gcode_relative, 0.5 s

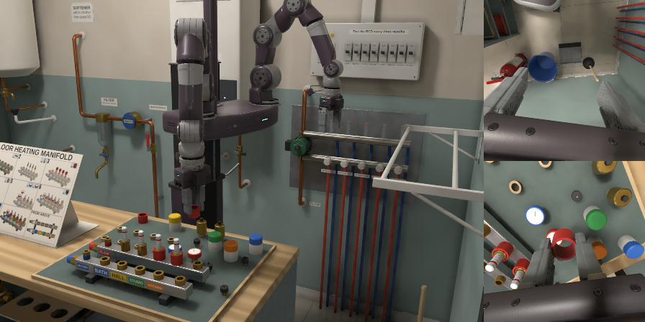R 289 -433 1021, 1 1 -100, 16 99 1, 31. L 324 257 1153, 0 0 -100, 0 100 0, 94. Base. Camera 1166 -1248 1505, -62 73 -28, 76 65 0

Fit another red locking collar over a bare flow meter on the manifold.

T1 G91 G1 X-33.7 Y-121.7 Z16.6 A0.0 B0.1 C-15.7 S0.0
T2 G91 G1 X-0.3 Y-0.3 Z0.1
